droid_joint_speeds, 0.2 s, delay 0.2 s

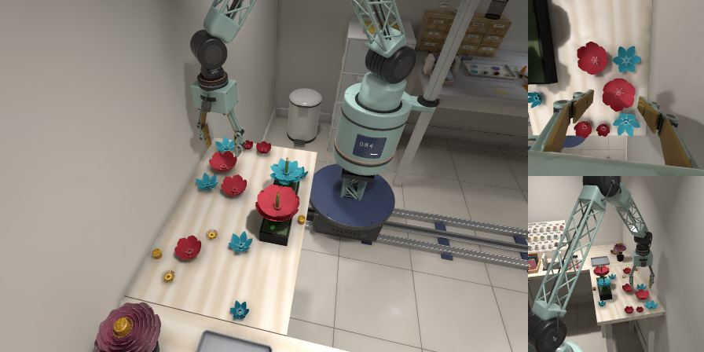R joints 50 33 109 2 39 -43, 495 -547 108, 1 2 -100, -15 -99 -2, 110. Torso joints 21. Base. Camera 1278 -208 788, -69 -17 -70, -23 97 0

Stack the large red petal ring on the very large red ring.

[-0.01, 0.13, 0.02, -0.03, -0.14, 0.03, 0.37, 0.000, 0.000, 0.000, 0.00]
